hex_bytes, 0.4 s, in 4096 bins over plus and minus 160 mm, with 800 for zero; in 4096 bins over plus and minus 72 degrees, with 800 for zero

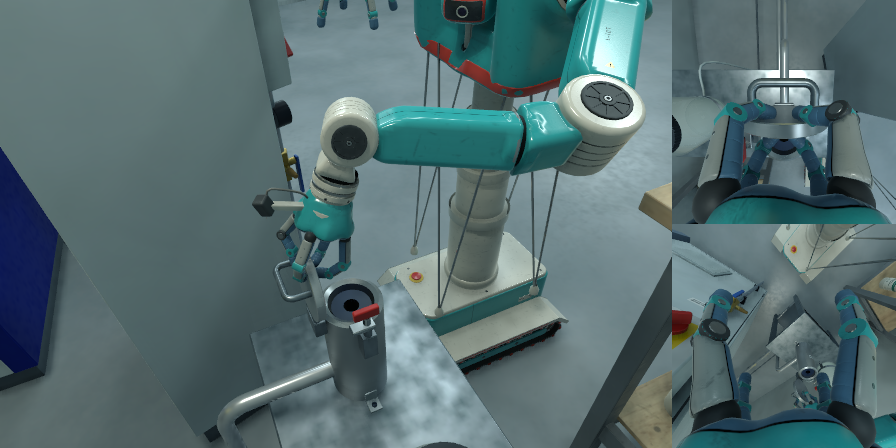R 14 261 898, 0 100 0, 36 0 -93, 126, tips 0 -73 123, 72 0 123, 0 72 123, -72 0 123. L -87 470 452, -35 92 -14, -86 -26 43, 22, tips 0 21 118, 20 0 119, 0 -15 116, -15 0 116. Camera 1394, -7 65 76, 99 10 0

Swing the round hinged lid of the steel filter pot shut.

8048007FF80080080000080080080080080080080080080080080080064C65A76F72D8D2800CB68009208A896A80091580068591F67980091F
